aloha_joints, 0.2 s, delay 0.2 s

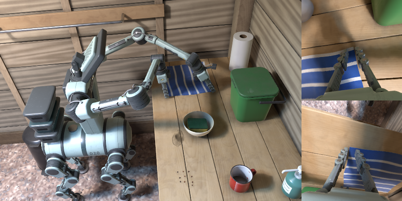R joints 115 19 -102 98 -76 82 -104, 525 14 862, 15 0 -99, -1 100 0, 24. L joints 114 4 -125 56 -75 59 -127, 791 28 864, 50 4 -87, 7 -100 0, 24. Torso joints 235. Camera 454 -1218 1935, -1 74 -67, 100 -4 -7
[1.991, 0.074, -2.184, 0.974, -1.306, 1.034, -2.217, 0.20, 2.004, 0.332, -1.773, 1.713, -1.321, 1.427, -1.811, 0.21, 0.235]

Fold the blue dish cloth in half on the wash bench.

[1.984, 0.085, -2.185, 0.974, -1.306, 1.036, -2.229, 0.07, 1.998, 0.313, -1.774, 1.702, -1.324, 1.424, -1.803, 0.07, 0.234]
